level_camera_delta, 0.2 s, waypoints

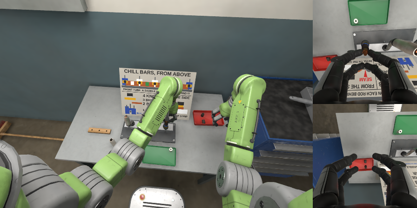R 318 625 333, 0 100 0, -100 0 8, 35, tips 18 -26 146, 18 26 146, -18 26 146, -18 -25 146. L 58 686 389, 0 100 0, -99 0 17, 9, tips 18 13 146, 18 -12 146, -18 -6 144, -18 6 144. Base. Head 5 55. Camera 1667, 0 82 57, 100 0 0

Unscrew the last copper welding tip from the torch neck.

R500500500500500500501t500500500i500500500m500500500r500500500 L497500501500481500491t500492497i499513494m500507497r500493497 B500500500 E500500
